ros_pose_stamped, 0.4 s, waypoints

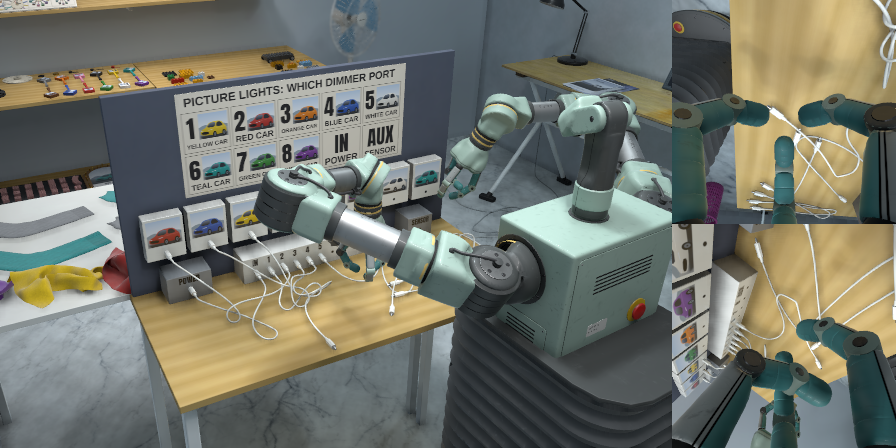R 513 -92 213, 34 32 -88, -94 12 -32, 32, tips 0 29 103, 18 10 147, -18 11 147. L 402 217 127, 0 1 -100, 81 58 0, 28, tips 0 22 132, 19 -11 133, -19 -11 133. Base. Camera -650 927 924, 76 -46 -47, -51 -86 0
right_pose: {position: {x: 0.5133, y: -0.0923, z: 0.2127}, orientation: {x: -0.663, y: 0.709, z: -0.001, w: 0.240}}
right_gripper: {position: 0.0315}
right_thumb: {thumb_x: 0.0000, thumb_y: 0.0288, thumb_z: 0.1025}
right_index: {index_x: 0.0185, index_y: 0.0103, index_z: 0.1468}
right_middle: {middle_x: -0.0185, middle_y: 0.0105, middle_z: 0.1466}
left_pose: {position: {x: 0.4017, y: 0.2171, z: 0.1272}, orientation: {x: -0.458, y: -0.889, z: -0.003, w: 0.004}}
left_gripper: {position: 0.0278}
left_thumb: {thumb_x: 0.0000, thumb_y: 0.0218, thumb_z: 0.1323}
left_index: {index_x: 0.0192, index_y: -0.0110, index_z: 0.1328}
left_middle: {middle_x: -0.0190, middle_y: -0.0106, middle_z: 0.1327}
base: {forward: 0.0000, left: 0.0000, turn_left: 0.000}

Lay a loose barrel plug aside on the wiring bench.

right_pose: {position: {x: 0.5133, y: -0.0924, z: 0.2129}, orientation: {x: -0.663, y: 0.709, z: -0.001, w: 0.240}}
right_gripper: {position: 0.0312}
right_thumb: {thumb_x: 0.0000, thumb_y: 0.0283, thumb_z: 0.1021}
right_index: {index_x: 0.0184, index_y: 0.0104, index_z: 0.1468}
right_middle: {middle_x: -0.0188, middle_y: 0.0109, middle_z: 0.1465}
left_pose: {position: {x: 0.3891, y: 0.1460, z: 0.0203}, orientation: {x: -0.319, y: -0.948, z: -0.002, w: 0.003}}
left_gripper: {position: 0.0282}
left_index: {index_x: 0.0199, index_y: -0.0103, index_z: 0.1327}
left_middle: {middle_x: -0.0192, middle_y: -0.0107, middle_z: 0.1328}
